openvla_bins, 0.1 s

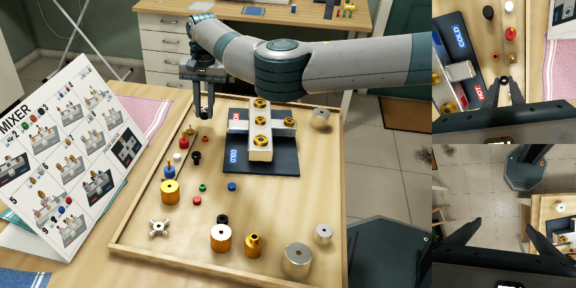R 380 -441 1227, 0 78 62, -42 57 -71, 128. L -34 -92 1118, 0 78 63, -99 -11 13, 25. Base. Camera 687, 0 -78 -63

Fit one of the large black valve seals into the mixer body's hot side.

128 128 128 128 128 128 255 149 119 125 128 128 128 37 128 128 128
